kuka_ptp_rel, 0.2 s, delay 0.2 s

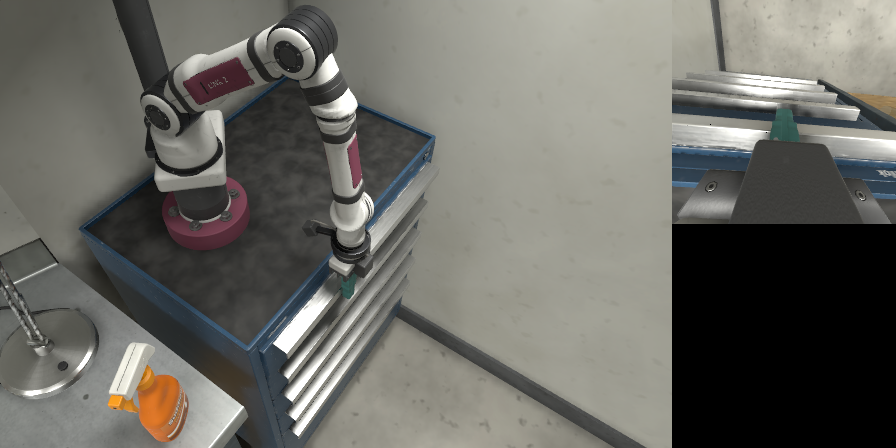R joints 36 50 121 -4 11 7, 262 -192 88, 0 0 -100, -70 -71 0, 0. Camera 145 -693 920, 11 63 -77, 99 -17 1

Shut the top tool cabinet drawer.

PTP_REL {A1 -0.04, A2 -0.24, A3 1.11, A4 0.12, A5 -1.00, A6 0.42}
